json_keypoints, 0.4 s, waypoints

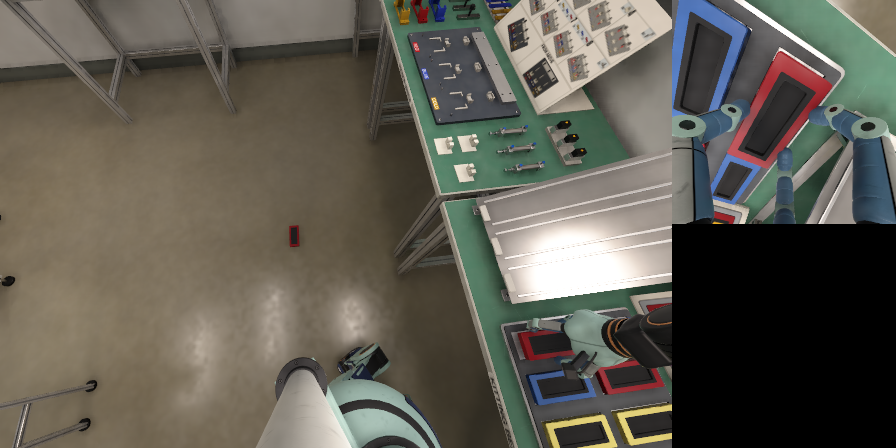R 399 13 869, 0 0 -100, 39 92 0, 62, tips 0 -46 147, 30 19 145, -31 19 145. Base. Head 60 69. Camera 1 258 1504, 18 32 -93, 86 -50 0
{"arm": {"points": [399.2, 13.1, 989.2, 382.7, -24.9, 869.3, 415.0, 51.0, 869.1], "thumb": [0.0, -46.2, 146.7], "index": [29.8, 19.2, 145.2], "middle": [-30.7, 18.9, 145.2]}, "base": [0.0, 0.0, 0.000], "head": [1.045, 1.198]}

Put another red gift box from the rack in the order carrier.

{"arm": {"points": [398.6, 13.4, 984.1, 386.0, -17.6, 864.1, 412.2, 43.9, 864.1], "thumb": [0.0, -27.1, 143.3], "index": [28.4, 5.1, 143.6], "middle": [-29.9, 8.4, 144.4]}, "head": [1.043, 1.198]}
